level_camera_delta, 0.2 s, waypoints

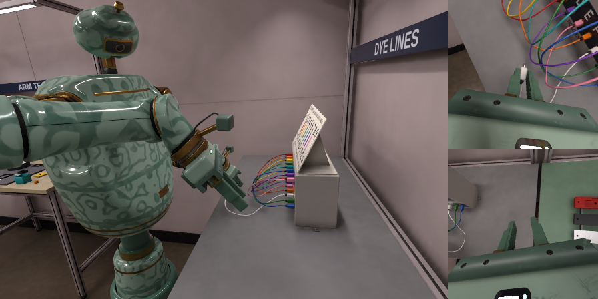R 12 221 414, 61 79 2, 3 1 -100, 30. L 28 433 951, 48 78 39, 63 1 -78, 13. Base. Camera 528, -2 28 96, 100 8 0

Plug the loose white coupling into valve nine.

R500500500499500500500 L525472472500519500487 B500500500
